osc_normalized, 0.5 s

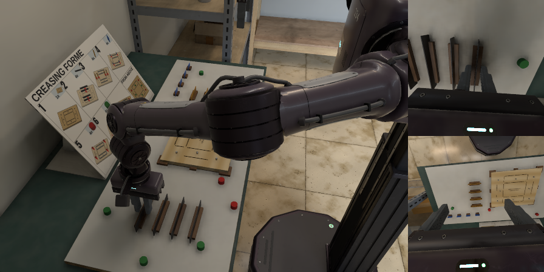R 393 -207 338, 0 0 -100, 0 100 0, 110. L 554 297 41, 0 0 -100, 100 0 0, 18. Base. Camera 295 738 733, 16 -72 -68, -98 -22 0

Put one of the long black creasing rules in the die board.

[0.000, 0.000, 0.000, 0.000, 0.000, 0.000, -1.00, 0.000, 0.000, 0.000, 0.000, 0.000, 0.000, 1.00, 0.000, 0.000, 0.000]
